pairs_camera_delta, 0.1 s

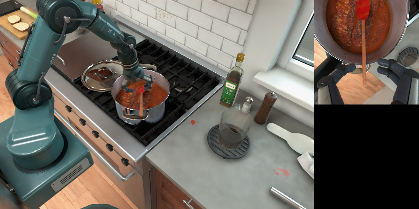R -70 -56 974, 18 65 74, 97 -23 -4, 41, tips 0 -28 108, 10 27 109, -10 27 109. Camera 900, 0 -67 -74

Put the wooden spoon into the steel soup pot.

position x=-1 y=-20 z=-21 rotation rx=+2.5 ry=-2.0 rz=+1.1 grip=+12 thumb thumb_x=+0 thumb_y=-6 thumb_z=+2 index index_x=+0 index_y=+7 index_z=+4 middle middle_x=+0 middle_y=+7 middle_z=+4
